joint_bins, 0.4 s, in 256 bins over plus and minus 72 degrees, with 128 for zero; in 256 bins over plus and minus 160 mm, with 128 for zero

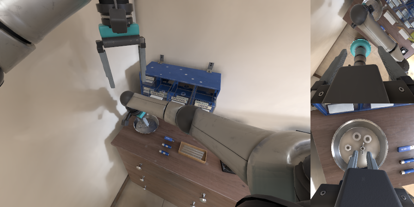R joints 55 12 -64 58 36 -92 99, 504 -128 56, 10 -29 -95, -86 -51 7, 22. L joints 98 2 -66 76 92 -115 76, 396 -65 410, 0 0 -100, 0 -100 0, 80. Torso joints 330. Camera 88 -30 587, 69 -27 -67, -36 -93 0

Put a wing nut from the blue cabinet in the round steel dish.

129 133 128 158 133 107 143 191 128 128 128 128 128 128 128 255 128
